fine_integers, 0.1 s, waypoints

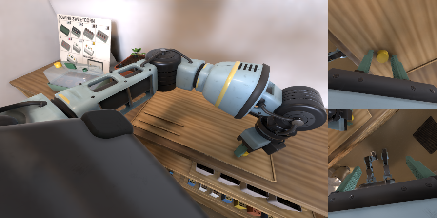R 339 -137 271, 0 0 -100, 0 -100 0, 110. L 502 -14 23, 0 0 -100, 90 -43 0, 44. Base. Head 46 48. Camera 194 57 409, 47 48 -74, 72 -70 0
33903,-13656,27098,31411,-8,6,11000,50212,-1406,2258,26539,16765,-27,4384,0,0,0,7984,8311

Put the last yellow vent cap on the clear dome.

33903,-13658,27096,31411,-9,5,11000,50212,-1406,2258,26539,16767,-29,384,-24,-7,0,7984,8251
